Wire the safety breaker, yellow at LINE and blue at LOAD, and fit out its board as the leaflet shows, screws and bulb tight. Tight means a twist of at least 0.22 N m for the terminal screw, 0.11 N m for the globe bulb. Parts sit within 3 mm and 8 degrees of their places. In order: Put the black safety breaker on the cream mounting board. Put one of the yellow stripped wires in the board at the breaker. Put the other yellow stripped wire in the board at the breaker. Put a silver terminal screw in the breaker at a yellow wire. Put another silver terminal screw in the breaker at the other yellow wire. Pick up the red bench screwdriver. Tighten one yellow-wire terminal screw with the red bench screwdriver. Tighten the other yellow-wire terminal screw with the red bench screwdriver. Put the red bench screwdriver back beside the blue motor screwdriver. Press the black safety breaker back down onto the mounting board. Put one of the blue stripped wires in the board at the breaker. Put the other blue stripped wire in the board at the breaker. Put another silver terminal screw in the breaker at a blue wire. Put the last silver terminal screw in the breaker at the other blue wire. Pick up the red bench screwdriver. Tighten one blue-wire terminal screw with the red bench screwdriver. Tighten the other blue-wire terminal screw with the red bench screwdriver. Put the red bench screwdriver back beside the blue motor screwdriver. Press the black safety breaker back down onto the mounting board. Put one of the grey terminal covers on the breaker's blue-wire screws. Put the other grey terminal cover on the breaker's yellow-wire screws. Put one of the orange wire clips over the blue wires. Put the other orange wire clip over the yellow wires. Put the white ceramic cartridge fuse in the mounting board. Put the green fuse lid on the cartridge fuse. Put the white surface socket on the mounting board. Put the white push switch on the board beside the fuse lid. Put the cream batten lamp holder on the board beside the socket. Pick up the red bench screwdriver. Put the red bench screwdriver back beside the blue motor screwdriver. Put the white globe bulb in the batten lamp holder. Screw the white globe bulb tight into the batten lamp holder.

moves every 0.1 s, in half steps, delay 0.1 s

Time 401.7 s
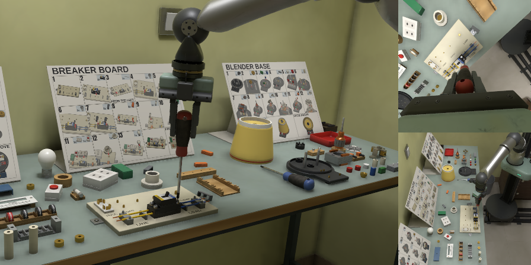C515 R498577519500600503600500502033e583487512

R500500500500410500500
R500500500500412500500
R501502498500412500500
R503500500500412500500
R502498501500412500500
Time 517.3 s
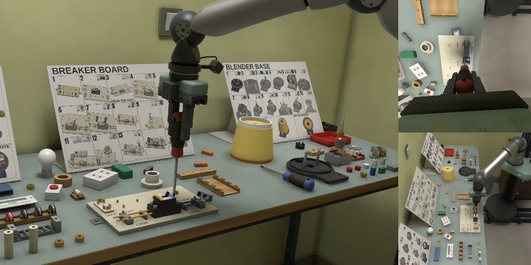C515 R496578522502600502563501423031e580492504

R502498501500520500500
R498498499501500498500
R498498499501492498500
R502498501500492500500
R502496501
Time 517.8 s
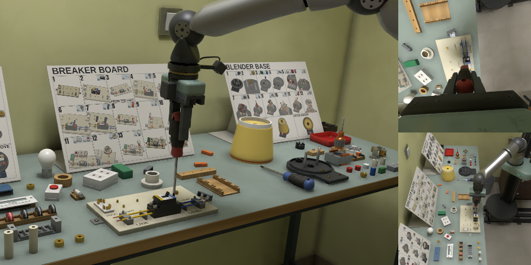C515 R496578522502600502555501416031e580492503

R502494501
R500494500
hold
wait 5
R500498500
R500498500500482500500
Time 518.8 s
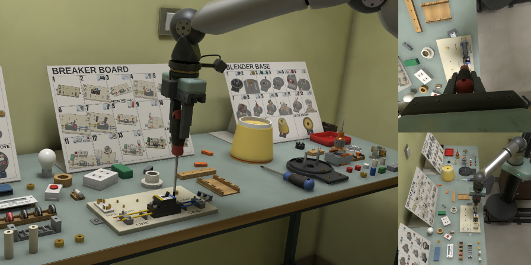C515 R496577522502600502556501417031e581492503

R499500502500448500500
R500500503500422500500
R502500501500412500500
R501500498500412500500
R500500500500412500500
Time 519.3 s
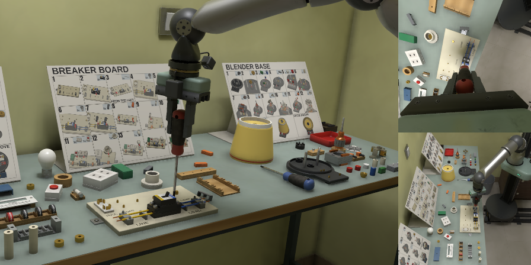C515 R496577522500600503590501456031e581490507

R500498500500410500500
R500498500500412500500
R500500500500412500500
R500500500500410500500
R498500499501412498500
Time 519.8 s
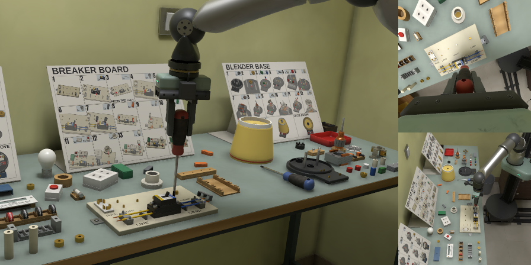C515 R495577522498600503595501530031e581489513

R500500497501412498500
R502500501500412500500
R500498500500412500500
R500500500500410500500
R500500500500410500500
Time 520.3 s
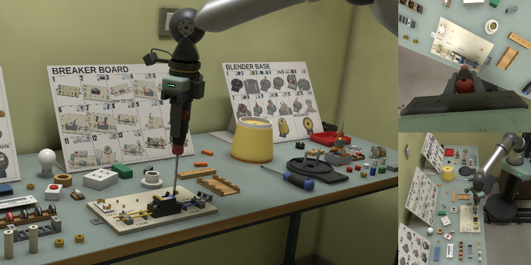C515 R495577521497600501532500595031e581489518

R502498501500412500500
R500500500500412500500
R500502500500410500500
R500500503500410500500
R500500500500412500500
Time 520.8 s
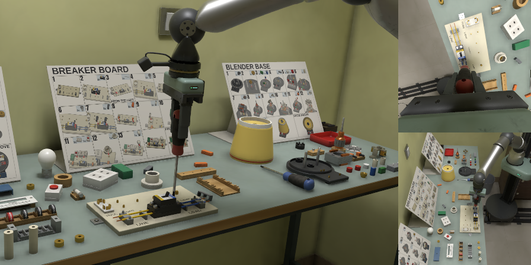C515 R496577521497600498457500590031e581488524

R500500500500412500500
R500500500500412500500
R500500500500412500500
R500500500500412500500
R500498500500410500500
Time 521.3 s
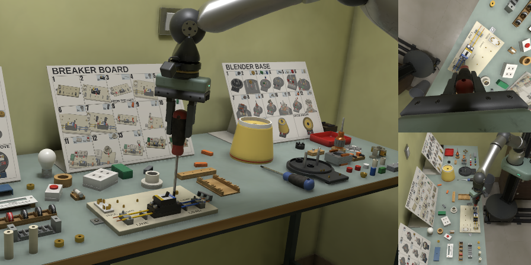C515 R496577521499600497404500527031e581489530

R498498499500410500500
R498500499500412500500
R498500499500430500500
R500500500500464500500
hold
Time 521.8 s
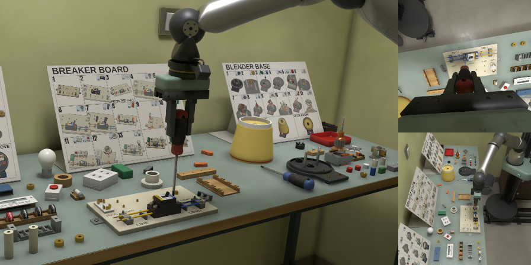C515 R497577521502600498415500447031e581491536

hold
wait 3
R500502500
R500504500
R500506500
R500506500
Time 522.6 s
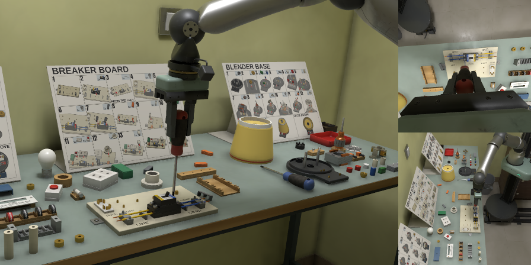C515 R497578521502600498421500439031e581491536

R498506499
hold
hold
hold
R500504500
hold
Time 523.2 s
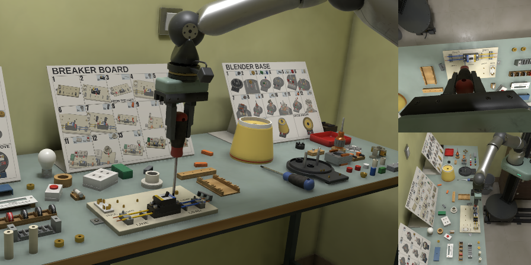C515 R497579521503600498421501439031e580492536

hold
R499506502
hold
R500508500
hold
R501508498502510501500
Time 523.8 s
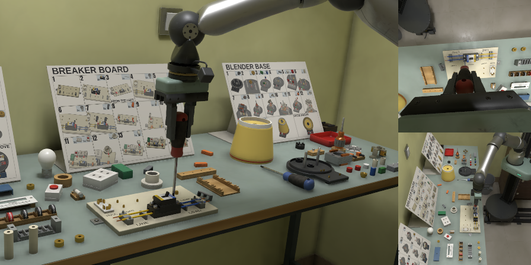C515 R497579521502600498421500439031e581492536

R499510502500532500500
R499510502500550500500
R499510502500556500500
R501508498502558501500
R501510498502558501500
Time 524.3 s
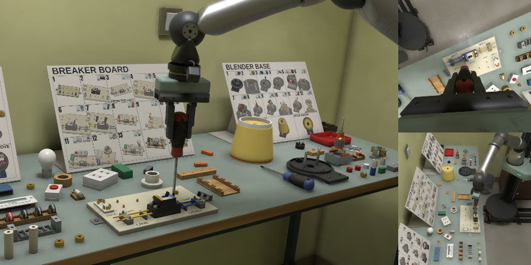C515 R497579521501600497404500473031e581491534

R498510499501558498500
R502510501500558500500
R502510501500558500500
R502510501500558500500
R501510498501558498500
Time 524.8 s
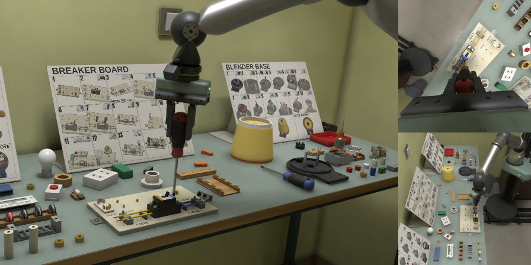C515 R497579521498600496402499521031e581489530

R501510498501556498500
R501508498501556498500
R499510502500558497500
R500510500500558497500
R502510501500558497500
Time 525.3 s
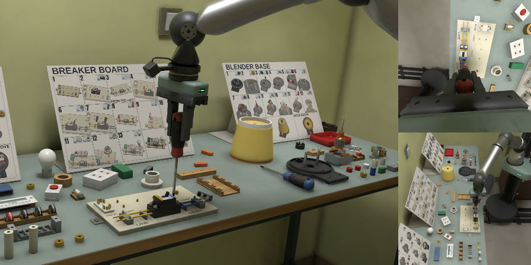C515 R496579520497600498427500568031e581489526

R503510500501558498500
R501510498501558498500
R500510500500558497500
R504510501498558499500
R504510498500558500500
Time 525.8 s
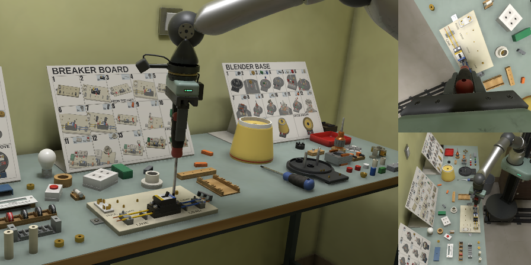C515 R495579521496600499479500598031e580490522

R500510500500558497500
R500510500500558497500
R503510500500558500500
R500500500500494500500
hold
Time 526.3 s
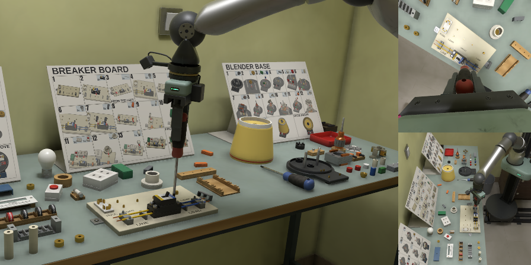C515 R495579521496600501525500597031e581489519

hold
R500500500500500500500
hold
hold
R500496500
R500492500
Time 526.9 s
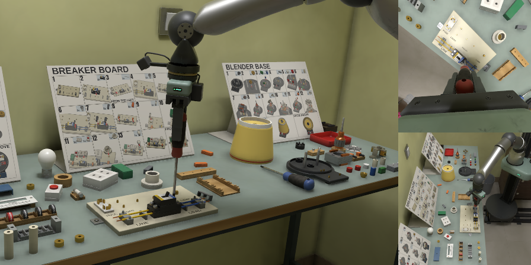C515 R495579521496600500513501599031e581489520

R500490500
R500490500
hold
hold
hold
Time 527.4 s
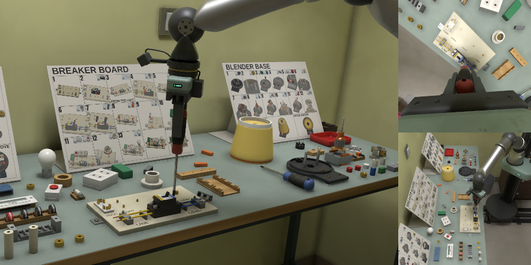C515 R495577521496600500513501599031e581489520

R505478506500486500500
R509460512501474498500
R512468517507470498500
R512492517512470497500
R514500518514470498500
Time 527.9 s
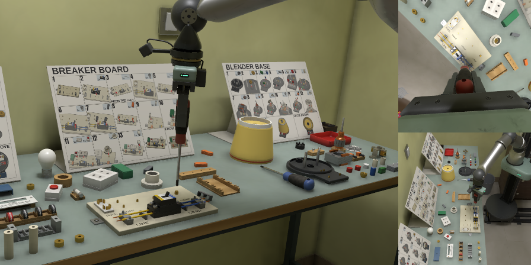C515 R497571523497600501497499600031e583486521

R514498521514470498500
R511496519515470497500
R509498517515470497500
R508496516515470497500
R511494516515470497500
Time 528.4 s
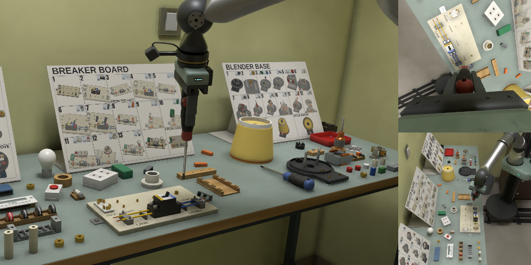C515 R500571528497599514468485594031e585483519

R512496514517470498500
R513498515516470499500
R511498519514470498500
R509498517515470497500
R508496516515470497500
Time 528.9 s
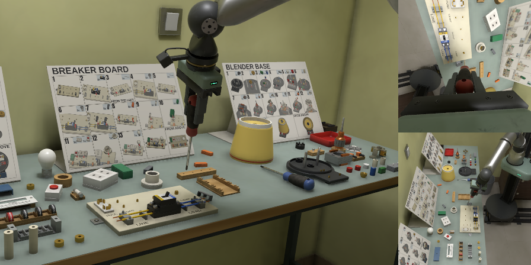C515 R503570533493596527443474577031e589478517

R508494516515470497500
R508496519515470497500
R509496517515470497500
R520504520520472497500
R528512526522474497500
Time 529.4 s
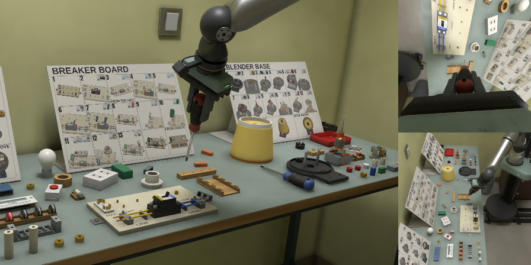C515 R506569537487591538422466553031e593474515

R529514528524474495500
R526516528525476494500
R528516526526476495500
R525514524526476495500
R525512524526476495500
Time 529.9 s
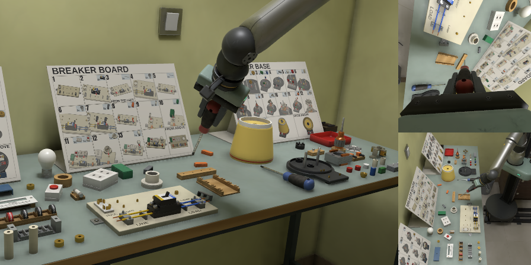C515 R514574545479581554411461524031e596471510

R526514528525476497500
R529516528525474497500
R527516524526474495500
R526516522526476495500
R529512525525476494500
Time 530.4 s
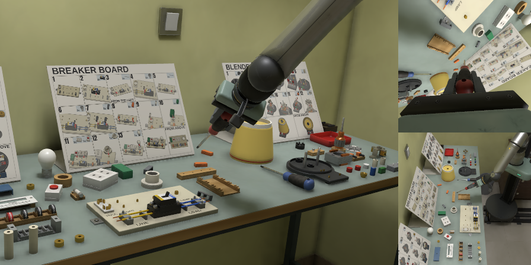C515 R521578552467568566408463492031e598472500

R538520526526480495500
R545528530528484496500
R548528532529484495500
R549526535528484496500
R547528531528484496500
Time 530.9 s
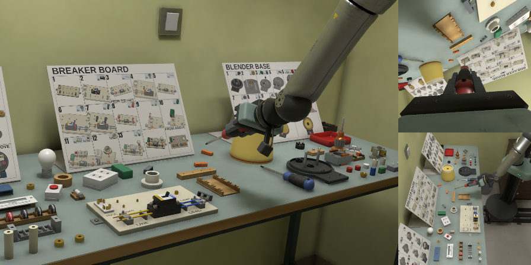C515 R532584560457552574410473466031e595478490

R546528528528484496500
R546528528528484496500
R545528530528484496500
R545528527528484496500
R546530523528486496500
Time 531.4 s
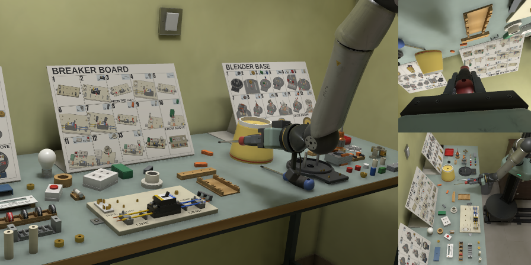C515 R545592569446533577416488447031e586492486

R546536515523490500500
R550540508516492502500
R549546502514494505500
R550550501514494505500
R549548502514494505500
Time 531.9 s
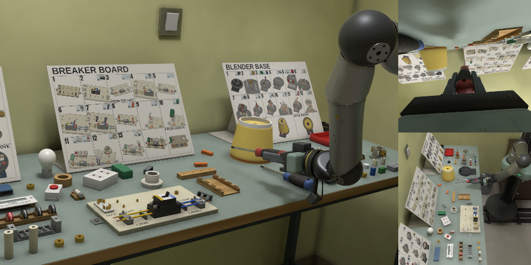C515 R557601572439519577422498438031e576518482

R546546503514494505500
R530542500508496503500
R511538499
R502538497
R501536496
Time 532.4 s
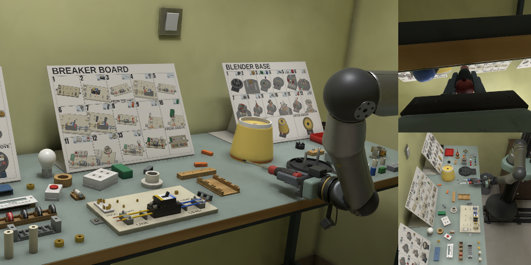C515 R568615572434509575425501434031e573541481

R501522498
hold
R500500500
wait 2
R500502500
R498504499
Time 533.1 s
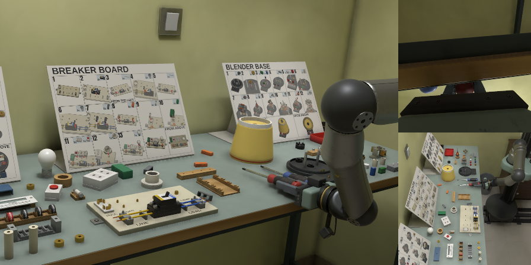C515 R568620572434509575425501434031e573546482

R498506499
R498506499
R500506500
R501504498
R501504498
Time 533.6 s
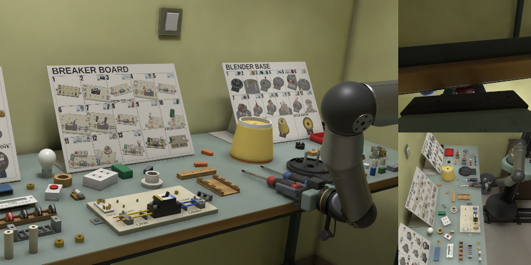C515 R568622572434509575425501434031e573547482

R500506500
hold
R500500500
hold
hold
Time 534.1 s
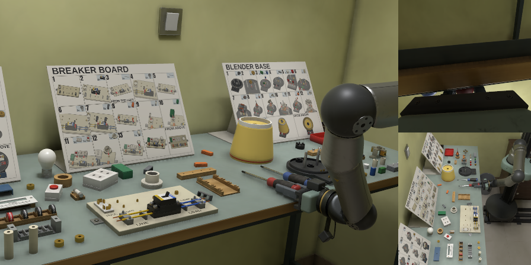C515 R568622572434509575425501434031e574548482

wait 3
R502500501500500500515
R502500501500500500510
hold
hold
R500496500
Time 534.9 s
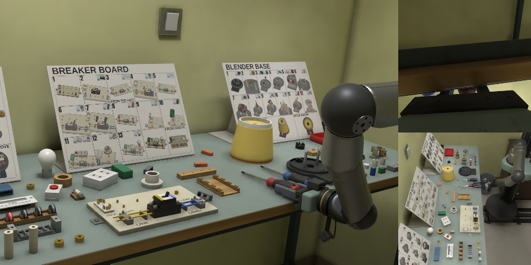C515 R568622572434509575425501434041e574548482

R500484500
R499466502
R496448502
R496446502
R499466502
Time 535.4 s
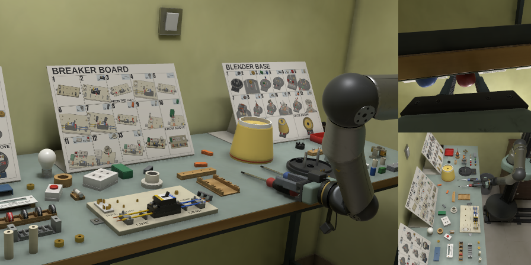C515 R568615572434509575425501434041e574541481

hold
hold
R496496499500500500505
R478482499494502498500
R460466499490506497500
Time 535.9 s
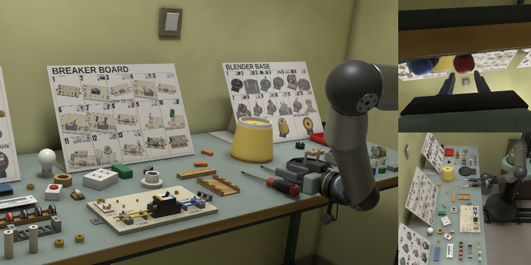C515 R567611572434509575425501434046e574536481

R453456499486508495500
R453454499486506495500
R452452501486506495500
R450454499486508495500
R451466488481510498500
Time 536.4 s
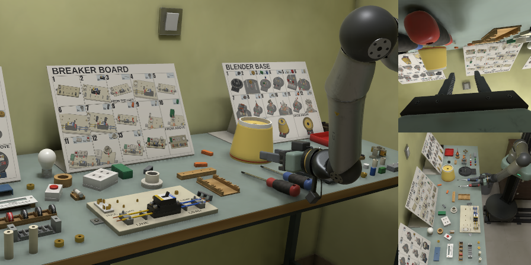C515 R555599572440521577421497439046e578510484

R453478476475514503500
R454482475472516504500
R452484473472516504500
R454484472471516505500
R453484469471516505500e530458508
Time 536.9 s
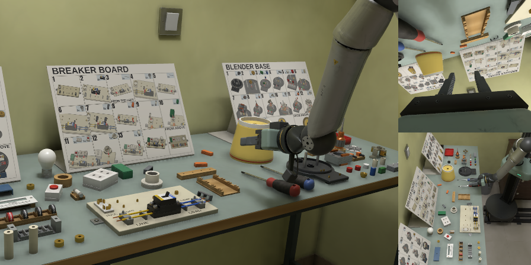C515 R543593567448536578415485450046e587489488

R452482471472516504500
R450482469472516504500
R452484471472516504500
R453486469472514504500
R460492469475518503500
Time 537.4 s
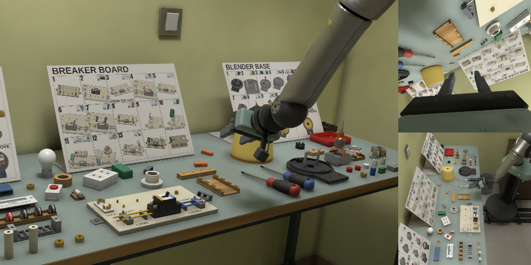C515 R528587558459556572409469472046e594479492

R471502472476520505500
R475508470476522505500
R476508472478522503500
R475510470478522503500
R476510472478522503500
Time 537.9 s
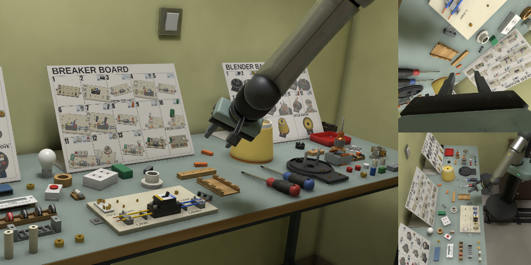C515 R519587549470571564407462498046e593477499

R475508470478520503500
R474508472478520503500
R474510472478522503500
R474510472476522505500
R475508470476522505500
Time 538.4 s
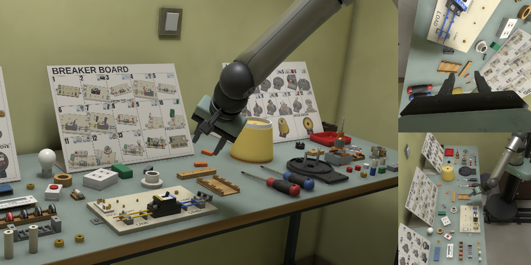C515 R512590541480583553411462525046e588480507

R475508470478522503500
R472508471478520503500
R470508470478520503500
R473514466474520500500
R475524463474520498500
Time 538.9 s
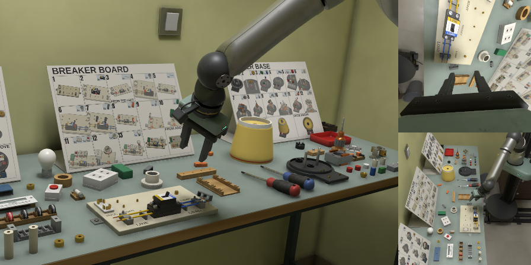C515 R504592533486592537420468551046e584485514

R474526462472520496500
R472526461472520496500
R474526462472520496500
R476526462472518496500
R475524460472518496500
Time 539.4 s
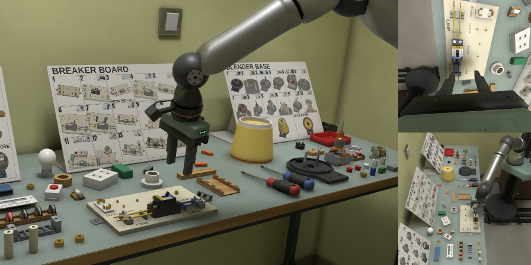C515 R497598522495599514431486571046e577496521

R474522465475518496500
R483526477484512498500
R492530491
R494530495
R494528495
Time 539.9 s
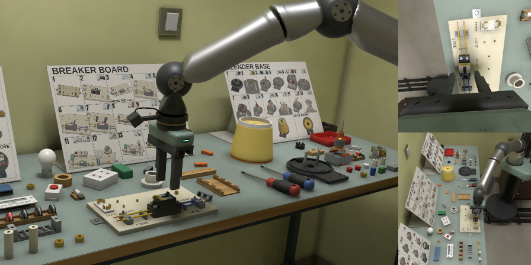C515 R492605515498600498441501580046e572507524

R498518496
hold
hold
hold
R499516502
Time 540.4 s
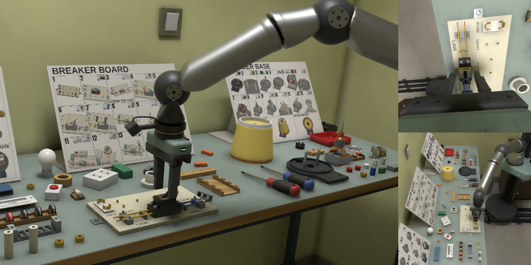C515 R491609514498600498440501580046e571510524

R499532504
R499542504
R500540503499500502500
R502526501
R499508502
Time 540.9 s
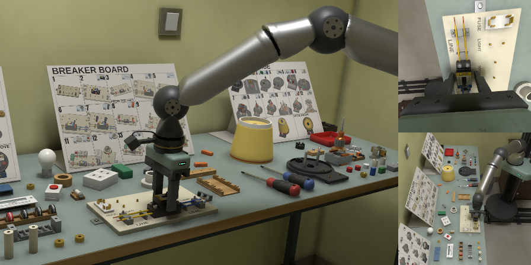C515 R491618515498600497440501580046e569515524

hold
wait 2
R501500498
hold
R501500498
hold
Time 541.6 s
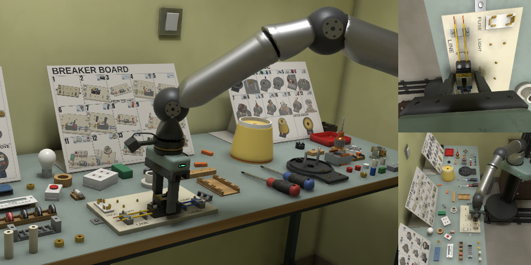C515 R491618515497600497440501580046e569515524

hold
hold
R500500500500500500460
R500500500500500500460
R500500500500500500467
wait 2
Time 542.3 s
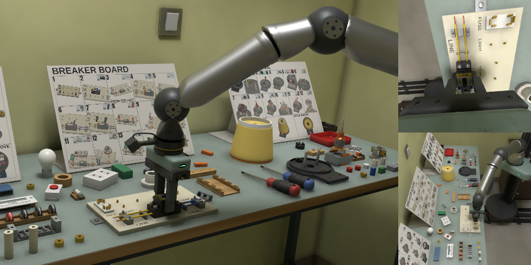C515 R491618515497600497441501580033e569515524

hold
hold
R502502501
hold
R502504501
R502506501
hold
R500508500
hold
R500510500
R501512498
hold
hold
R500510500
R500508500
R500506500
R500504500
R500502500
R500500500
R500498500
R502496501
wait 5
R500498500500500500515
